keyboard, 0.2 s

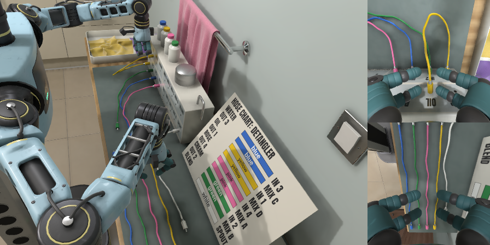R -28 682 482, 0 100 0, 94 0 34, 24, tips 19 -20 109, 19 20 109, -19 20 109, -19 -20 109. L -115 663 1092, 0 100 0, -30 0 95, 22, tips 19 20 109, 19 -19 110, -19 -20 109, -19 20 109. Base. Camera 1590, 7 69 72, 99 -10 0

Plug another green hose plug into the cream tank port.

L> a7 r2 s13 e4 x1
